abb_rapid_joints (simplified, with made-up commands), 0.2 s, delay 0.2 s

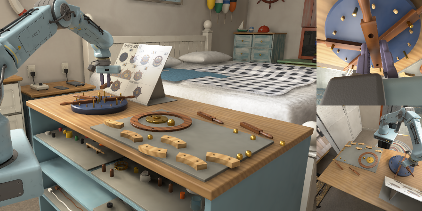R joints -46 57 -8 57 -15 78 -33, 557 453 94, 0 -1 -100, 76 -64 1, 17. Torso joints 505. Base. Camera 95 -767 332, 51 82 -25, 85 -52 1
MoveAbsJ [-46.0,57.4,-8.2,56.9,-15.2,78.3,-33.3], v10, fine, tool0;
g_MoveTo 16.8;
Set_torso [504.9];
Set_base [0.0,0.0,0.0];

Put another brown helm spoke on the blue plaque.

MoveAbsJ [-47.1,61.6,-6.9,50.8,-17.1,80.8,-37.1], v150, fine, tool0;
g_MoveTo 0.0;
Set_base [0.1,0.0,0.0];
